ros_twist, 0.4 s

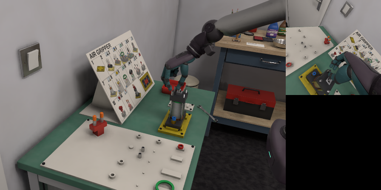R 512 -19 167, -1 0 -100, 94 34 -1, 14, tips 15 32 124, 24 61 125, 6 61 125, -10 40 66, -21 39 60. Base. Camera 344 881 588, 27 -85 -46, -94 -33 6

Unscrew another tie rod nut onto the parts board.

twist: {linear: {x: 0.000, y: 0.001, z: -0.001}, angular: {x: 0.00, y: 0.02, z: -0.99}}
gripper: {position: 0.014}
thumb: {thumb_x: 0.000, thumb_y: 0.000, thumb_z: 0.000}
index: {index_x: 0.000, index_y: 0.000, index_z: 0.000}
middle: {middle_x: 0.000, middle_y: 0.000, middle_z: 0.000}
ring: {ring_x: 0.000, ring_y: 0.000, ring_z: 0.000}
little: {little_x: 0.000, little_y: 0.000, little_z: 0.000}
cmd_vel: {linear: {x: 0.000, y: 0.000}, angular: {z: 0.000}}
